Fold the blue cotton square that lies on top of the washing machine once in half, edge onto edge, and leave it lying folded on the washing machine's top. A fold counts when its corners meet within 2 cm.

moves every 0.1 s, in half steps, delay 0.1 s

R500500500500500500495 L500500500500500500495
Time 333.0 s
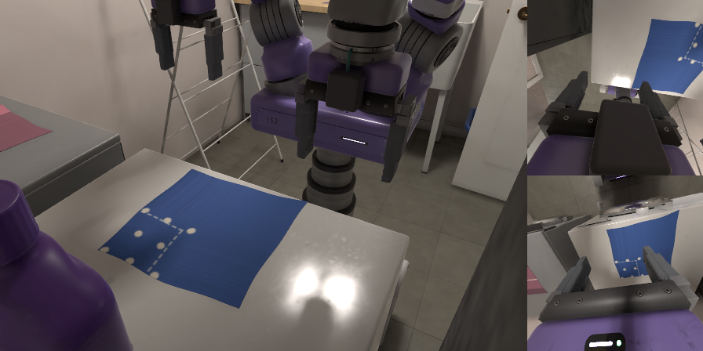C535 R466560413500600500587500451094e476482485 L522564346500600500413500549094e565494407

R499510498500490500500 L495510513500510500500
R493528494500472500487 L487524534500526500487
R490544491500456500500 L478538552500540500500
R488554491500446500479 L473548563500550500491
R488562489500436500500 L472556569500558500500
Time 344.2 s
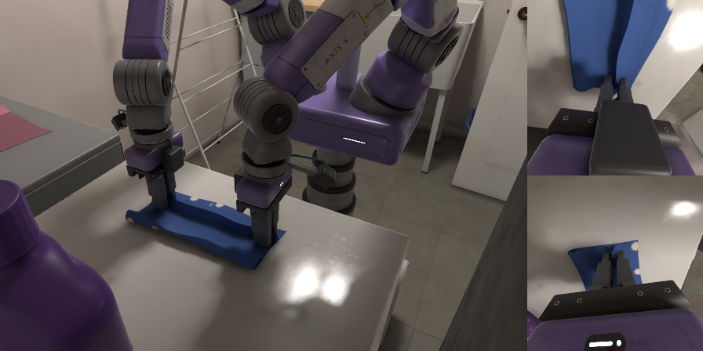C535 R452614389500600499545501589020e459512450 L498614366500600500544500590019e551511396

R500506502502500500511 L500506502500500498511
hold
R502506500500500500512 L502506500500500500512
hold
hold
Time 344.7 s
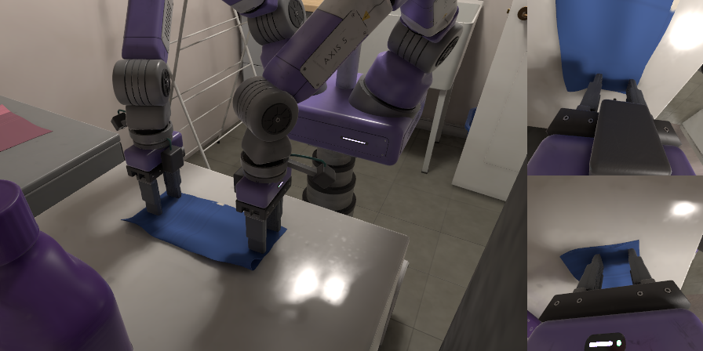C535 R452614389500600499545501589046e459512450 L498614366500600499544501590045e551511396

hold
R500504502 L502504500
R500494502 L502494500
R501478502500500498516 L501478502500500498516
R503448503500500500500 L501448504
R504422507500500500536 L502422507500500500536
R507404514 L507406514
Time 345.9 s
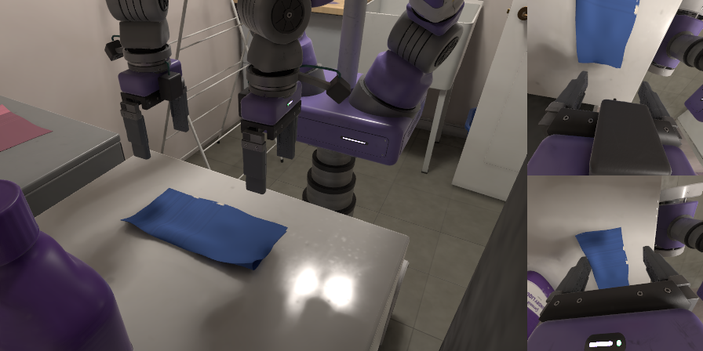C535 R454583395500600499545501589094e463497463 L501582371500600499544501590093e561497406

hold
hold
hold
hold
R500502500
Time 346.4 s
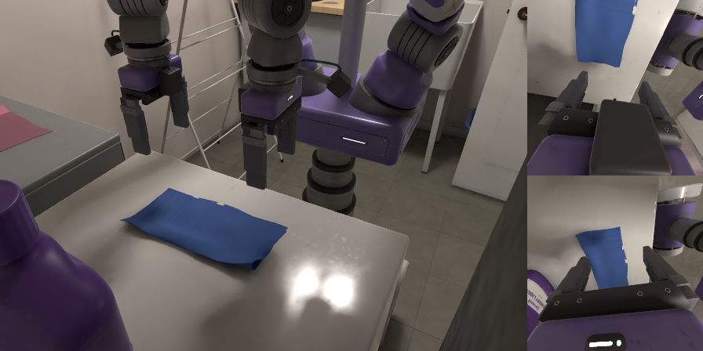C535 R454582395500600500545500589094e464497464 L501582372500600500544500590093e561496406

hold
hold
hold
hold
hold
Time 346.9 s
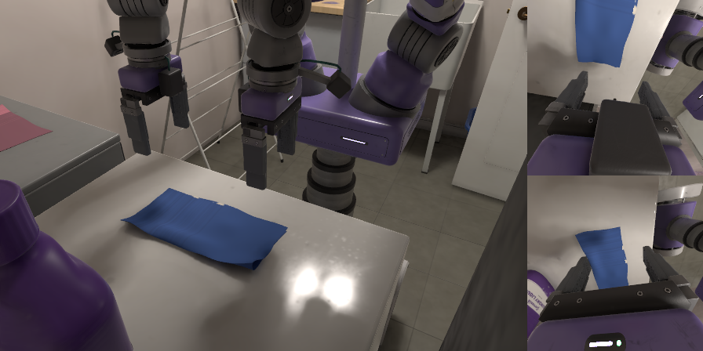C535 R454582395500600500545500589094e464497464 L501582371500600500544500590093e561496406

hold
hold
hold
hold
hold
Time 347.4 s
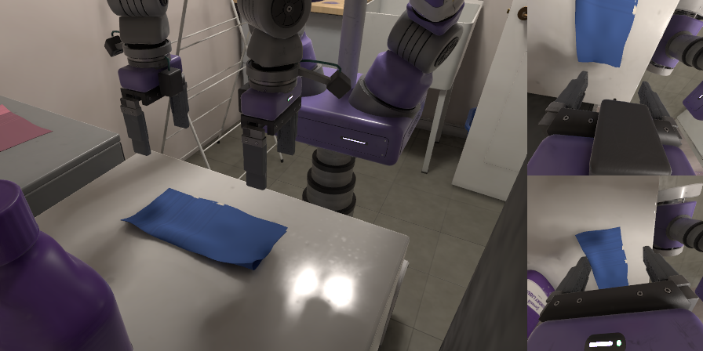C535 R455582395500600500545500589094e464497464 L501582371500600500544500590093e561496406

done
